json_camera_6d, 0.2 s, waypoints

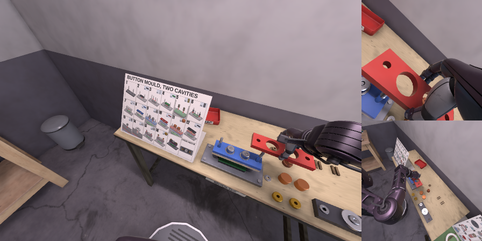R 328 93 431, 1 69 72, 44 -65 62, 53, tips 13 8 105, 19 74 106, 6 73 105, -8 35 47, -18 35 42. Base. Camera 559, 0 -69 -72
{"arm": {"position": [0.328, 0.093, 0.431], "rotation": [-0.900, -0.312, 0.305, 0.436, -0.653, 0.619], "gripper": 0.053, "thumb": [0.013, 0.008, 0.105], "index": [0.019, 0.074, 0.106], "middle": [0.006, 0.073, 0.105], "ring": [-0.008, 0.035, 0.047], "little": [-0.018, 0.035, 0.042]}, "base": [0.000, 0.000, 0.000]}

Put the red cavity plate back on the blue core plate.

{"arm": {"position": [0.285, 0.082, 0.439], "rotation": [-0.900, -0.312, 0.303, 0.435, -0.653, 0.620], "gripper": 0.038, "thumb": [0.013, 0.030, 0.101], "index": [0.019, 0.065, 0.105], "middle": [0.005, 0.060, 0.102], "ring": [-0.008, 0.034, 0.047], "little": [-0.018, 0.035, 0.042]}, "base": [0.000, 0.000, 0.000]}
